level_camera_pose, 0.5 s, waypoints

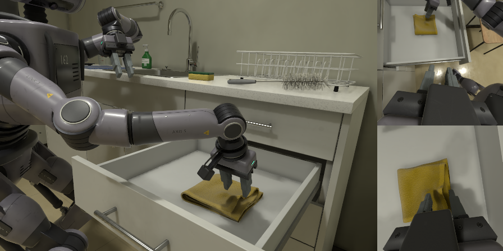R 137 311 574, 24 90 36, 80 3 -60, 42. L -201 55 812, 34 82 -46, -80 0 -60, 28. Camera 998, 1 26 97, 100 -5 0
R534578393524590536580503440042 L450514453534582454420500440028

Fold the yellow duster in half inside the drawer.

R535586393524590536580503440031
